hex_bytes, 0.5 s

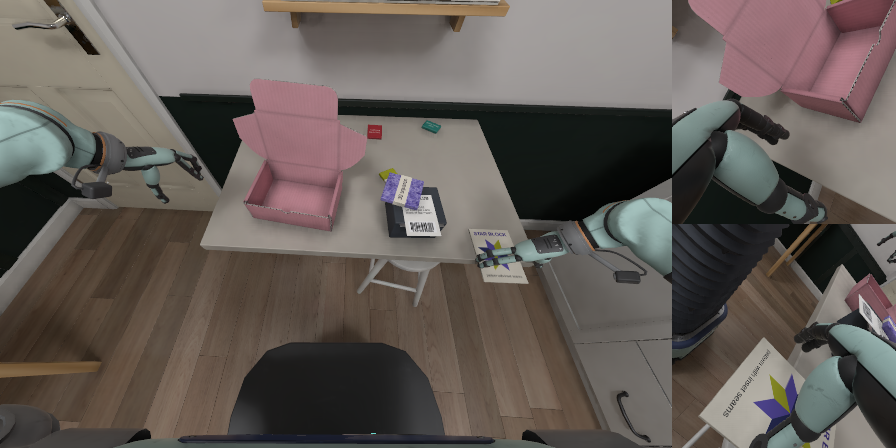R 395 493 181, -1 100 0, -100 -1 4, 81, tips 13 -26 94, 18 105 94, 3 105 95. L -326 367 312, 0 100 -1, -58 -1 -82, 70, tips 13 3 104, 17 -78 107, 3 -82 105. Base. Head 0 47. Camera 1276, 0 86 51, 100 0 0

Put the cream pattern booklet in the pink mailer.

7F37FD89E8008008000008008008008008008008008008008018057FE800800800233800800800800800800800800800800800800800800
